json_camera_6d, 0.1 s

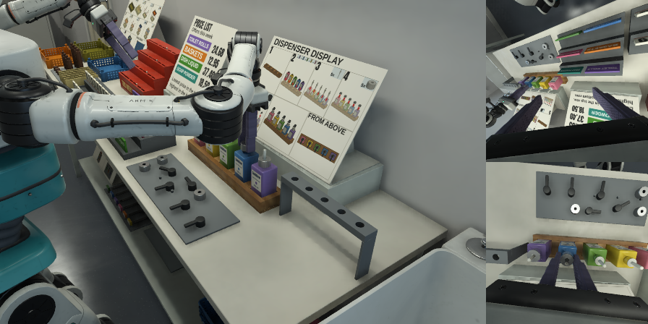R 9 -48 1036, 0 86 51, -49 -45 75, 31. L -355 -326 1245, 60 78 20, -32 0 95, 128. Base. Camera 1445, 0 -86 -51
{"right": {"position": [0.009, -0.048, 1.036], "rotation": [-0.872, 0.253, -0.420, -0.490, -0.445, 0.749], "gripper": 0.031}, "left": {"position": [-0.355, -0.326, 1.245], "rotation": [-0.735, 0.630, -0.249, -0.323, -0.002, 0.946], "gripper": 0.128}, "base": [0.000, 0.000, 0.000]}

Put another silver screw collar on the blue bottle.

{"right": {"position": [0.009, -0.047, 1.038], "rotation": [-0.993, 0.064, -0.101, -0.119, -0.508, 0.853], "gripper": 0.021}, "left": {"position": [-0.355, -0.326, 1.245], "rotation": [-0.735, 0.630, -0.250, -0.323, -0.002, 0.946], "gripper": 0.128}, "base": [0.000, 0.000, 0.000]}
